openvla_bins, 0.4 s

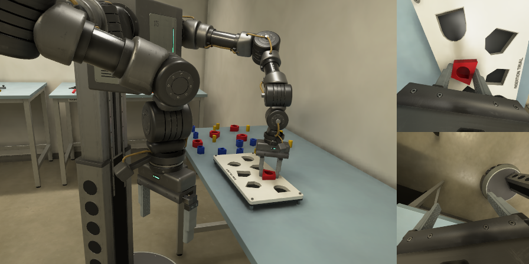R -65 177 577, -5 95 31, -77 -23 59, 110. L 255 150 1055, -5 95 31, -99 -10 14, 46. Base. Camera 1357, 4 -95 -31

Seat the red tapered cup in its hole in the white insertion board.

128 128 128 128 128 128 255 128 128 128 128 128 128 141 128 128 128
